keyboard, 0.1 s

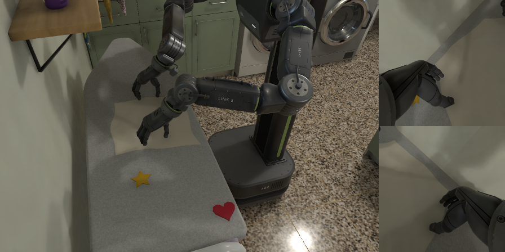R -153 654 855, -1 100 0, -98 -1 -19, 52, tips 13 7 105, 18 72 106, 3 71 105, -10 72 102, -23 74 92. L -110 653 647, -1 100 0, 98 1 19, 52, tips 13 -7 105, 18 -72 105, 3 -72 105, -10 -72 102, -23 -74 92. Camera 1563, 0 69 73, 100 1 0

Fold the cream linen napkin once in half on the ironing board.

R> a1 f3 L> f3
